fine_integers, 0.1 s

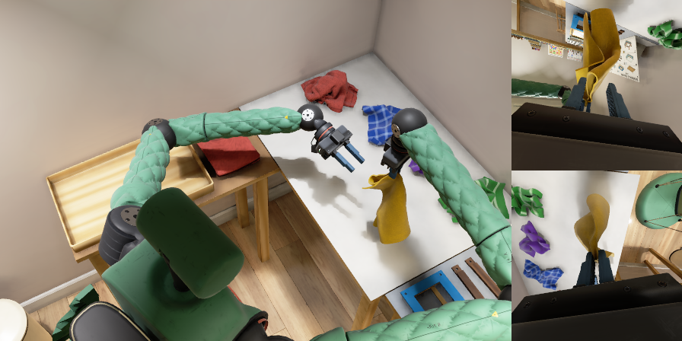R 738 -111 343, 0 0 -100, -100 4 0, 8. L 755 24 243, -8 -96 -26, 100 -8 0, 36. Base. Camera -148 -445 1620, 40 41 -82, 67 -74 -4
73835,-11086,34256,21789,-22596,-53,817,75534,2413,24341,14675,13547,-11229,3637,0,0,0

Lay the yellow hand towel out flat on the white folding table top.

73834,-11080,34275,21779,-22604,-49,795,75539,2408,24336,14674,13547,-11229,4637,0,1,-2
